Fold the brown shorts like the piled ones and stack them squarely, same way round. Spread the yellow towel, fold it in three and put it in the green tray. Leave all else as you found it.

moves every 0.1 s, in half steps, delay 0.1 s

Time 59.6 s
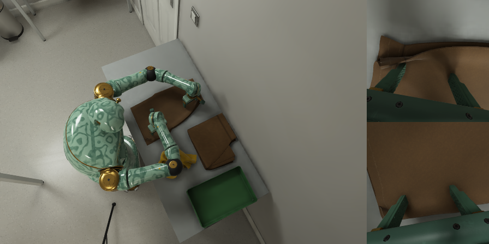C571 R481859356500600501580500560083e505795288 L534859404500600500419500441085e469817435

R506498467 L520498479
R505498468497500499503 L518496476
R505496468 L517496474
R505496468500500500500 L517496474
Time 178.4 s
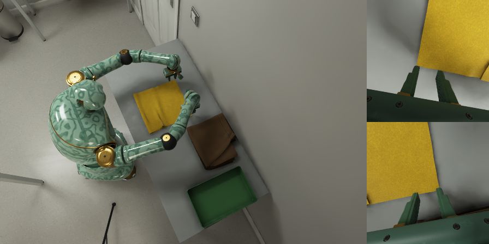C571 R530849385500600500591500542034e497790321 L502849445500600500409500458034e430804456

R479494491
R467492486
R455492482500500500497
R445494476
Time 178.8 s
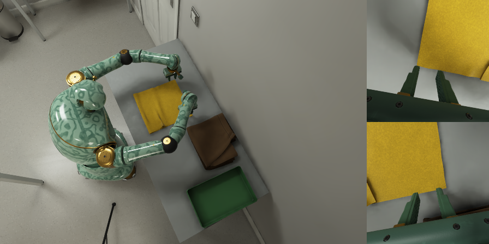C571 R523848382501600500591499542031e498788315 L502849445500600500409500458034e430804456

R437494474
R431494472
R431496472
R431500472
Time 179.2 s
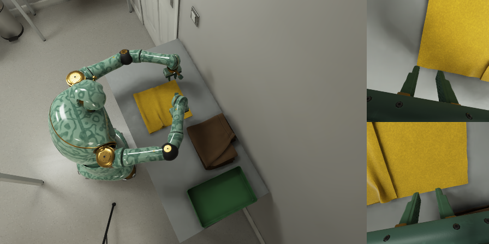C571 R509847377501600500591499542031e498786305 L502849445500600500409500458034e430804456

R430504470499500503496
R430506470
R434508473
R443512477
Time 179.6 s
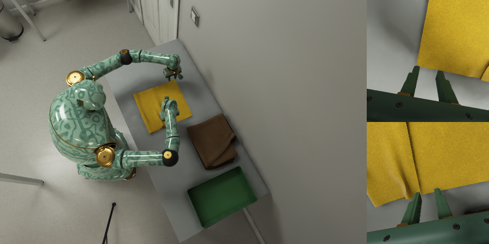C571 R495849370501600500591499542027e499787299 L502849445500600500409500458034e430804456

R453516483
R465518487
R477514492
R488508495
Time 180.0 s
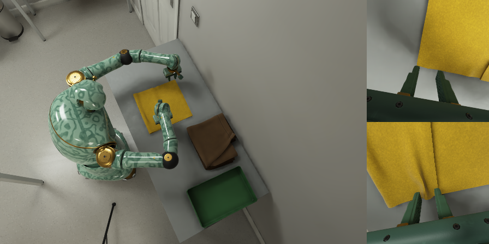C571 R487852368500600500591500542027e499789297 L502849445500600500409500458034e430804456

hold
hold
hold
R497508499
R497518499
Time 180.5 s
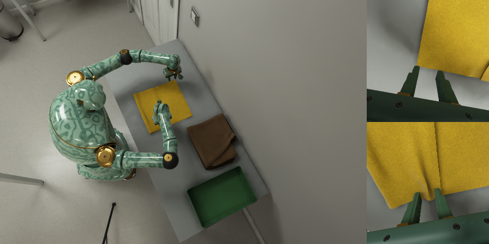C571 R487853367500600500591500542027e499790297 L502849445500600500409500458034e430804456

R499520498
R500518500
R500518500
R498518501
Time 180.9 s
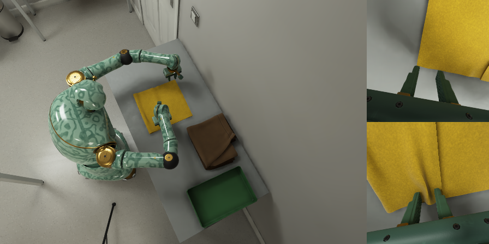C571 R487857367500600500591500542027e499792297 L502849445500600500409500458034e430804456

R497510499502500499497
hold
hold
hold
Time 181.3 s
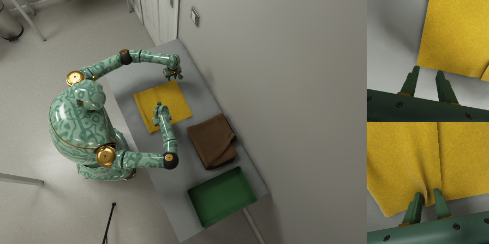C571 R487859367500600501591500542024e499793297 L502849445500600500409500458034e430804456

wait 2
R502502499500500500505
R503502501500500500510
R505502502
R505502502500500500506
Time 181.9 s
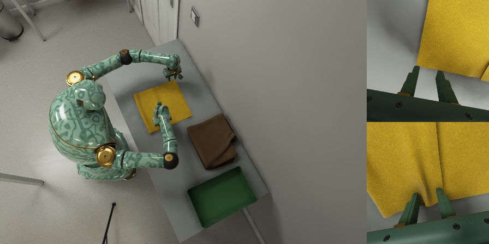C571 R487859368500600501591500542033e499793297 L502849445500600500409500458034e430804456

R505502502
R504502502500500500505
R504502502
R504502502500500500505
